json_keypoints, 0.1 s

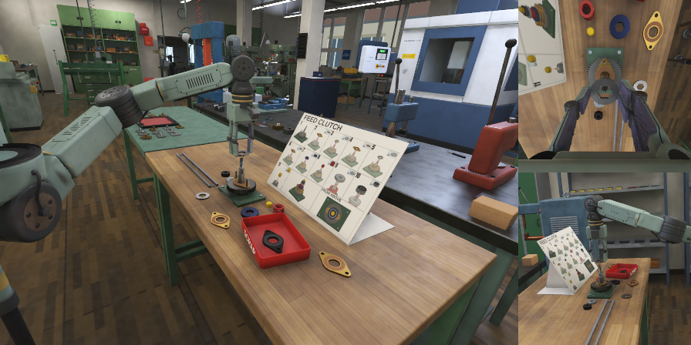R 771 172 1032, 0 0 -100, -100 -6 0, 47. Base. Camera 406 -575 1304, 46 80 -39, 87 -49 4
{"arm": {"points": [770.0, 172.2, 1151.9, 804.0, 174.2, 1032.1, 737.2, 170.1, 1031.8]}, "base": [0.0, 0.0, 0.000]}

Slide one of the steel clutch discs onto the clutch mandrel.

{"arm": {"points": [770.1, 172.1, 1142.9, 801.1, 174.0, 1023.1, 740.1, 170.2, 1022.8]}, "base": [-0.1, 0.2, 0.000]}
